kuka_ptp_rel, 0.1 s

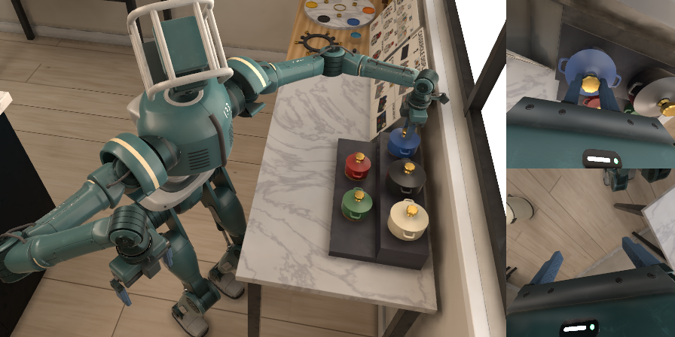R joints 53 92 -20 126 -68 115 -140, 275 -382 325, 0 0 -100, 0 100 0, 110. L joints 79 70 -72 63 83 -95 -153, 468 573 179, 0 0 -100, 56 -83 0, 31. Torso joints 404. Base. Camera 737 -598 1216, -41 52 -75, 78 63 1

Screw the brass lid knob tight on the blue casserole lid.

R: PTP_REL {A1 0.03, A2 0.04, A3 0.04, A4 0.05, A5 0.07, A6 0.01, A7 0.04}
L: PTP_REL {A1 0.00, A2 0.06, A3 0.01, A4 0.06, A5 0.02, A6 0.00, A7 0.00}
L: GRIP(0.3)
